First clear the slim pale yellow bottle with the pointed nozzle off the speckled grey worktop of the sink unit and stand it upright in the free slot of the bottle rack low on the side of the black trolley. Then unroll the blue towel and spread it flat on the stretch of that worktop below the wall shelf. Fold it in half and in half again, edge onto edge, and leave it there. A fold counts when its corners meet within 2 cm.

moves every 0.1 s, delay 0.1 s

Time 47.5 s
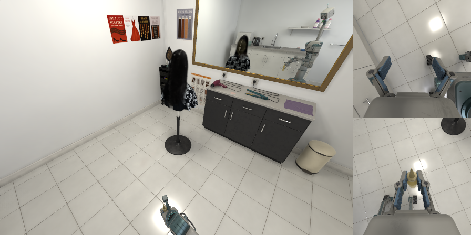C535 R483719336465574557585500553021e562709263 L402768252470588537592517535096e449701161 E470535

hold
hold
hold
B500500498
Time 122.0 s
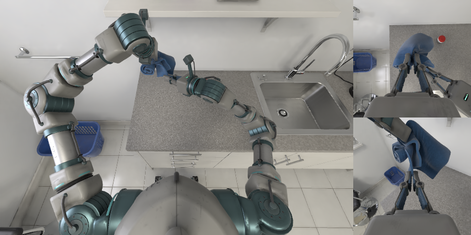C561 R491610361427533560567515573002e593640312 L476593371506576564600500491007e405586311 E500560

R519477503504492489500 L494509499505507500500
R516476503503492490500 L494510499504507500528
R513479502502496494500 L494506500
R510483499 L494502499501502500524
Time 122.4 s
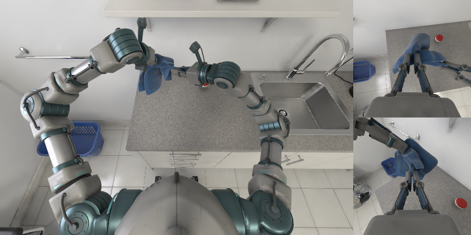C561 R499602363426542552558501581002e598629312 L474598371514572568598499480014e398592309 E500560

R507487498 L489498495503503500500
R506487499 L479497492504505499500
R501491500498504504500 L472498490504506498503
R497495501494509508500 L471500489504507497506
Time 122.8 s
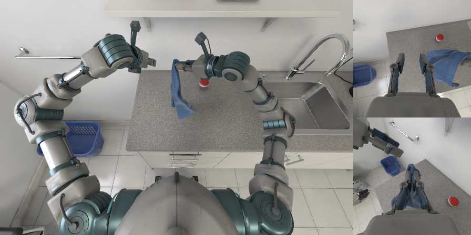C561 R503596363426542552558500582002e599625312 L468599370518570569597500475038e391595306 E500560

R495498502493511509500 L473504488505507497500e469514475
R496498502493511509500 L475508488505507497500
R497498502493511509500 L478511487504507498500
R498498502493511510500 L482515487504507498505
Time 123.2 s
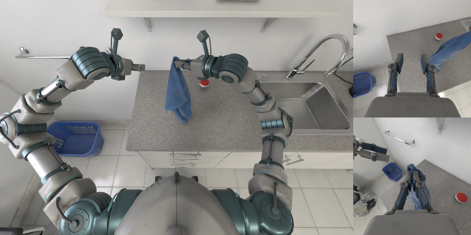C561 R502595364429539559568515572002e598626313 L457601365528564572594498465044e378602295 E500560

R498498502492511510500 L487519487504507498500
R498497502492511509500 L490522487504507498500
R499497502493511509500 L494524488504507497503
R499498502493511510500 L498525488505507497506
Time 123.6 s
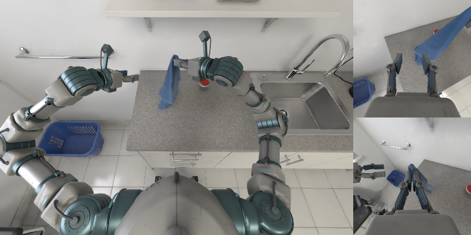C561 R501595366434537566575533557002e595628315 L450609360538558572589497455049e368609283 E500560

R499498502493511510500 L501526489505507498500
R499498502493512509500 L503525490504507498500
R499498502492512509500 L505526490504507498500
R499498502492511510500 L506526490505507498505
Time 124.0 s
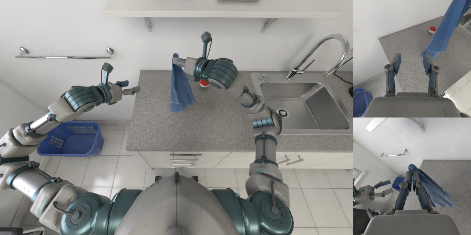C561 R500595367441535572578548540002e591629317 L450621356548551571584497446055e362616273 E500560

R499497502493511510500e490499504 L508526490505507497500
R499497502493511509500 L509525491504507497500
R499498502492511509500 L510525491504507498503
R499498502493511509500 L510525492504506498506
